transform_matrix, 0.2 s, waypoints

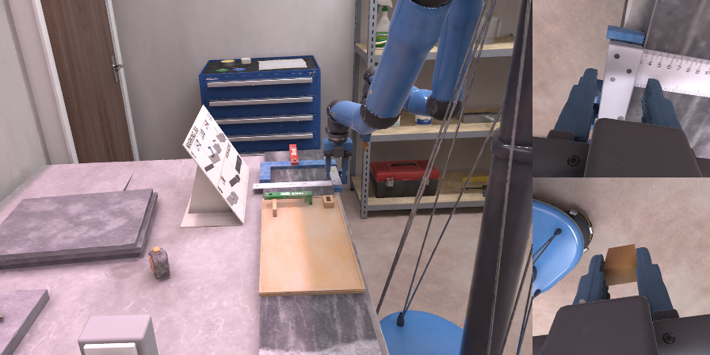R 384 -388 114, 9 5 -99, 49 -87 0, 29. L 410 -161 50, 3 1 -100, 88 48 3, 44. Base. Camera -106 1183 689, 46 -78 -41, -87 -49 -5
right matrix: 0.866 0.492 0.091 0.384 0.490 -0.870 0.051 -0.388 0.105 0.000 -0.995 0.114; gripper: 0.029
left matrix: -0.482 0.876 0.027 0.410 0.876 0.482 0.010 -0.161 -0.005 0.029 -1.000 0.050; gripper: 0.044
base: 0.000 0.000 0.000

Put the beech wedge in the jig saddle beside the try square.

right matrix: 0.866 0.492 0.092 0.384 0.490 -0.870 0.051 -0.388 0.106 0.001 -0.994 0.114; gripper: 0.001
left matrix: -0.475 0.880 0.031 0.410 0.880 0.474 0.021 -0.156 0.004 0.037 -0.999 0.084
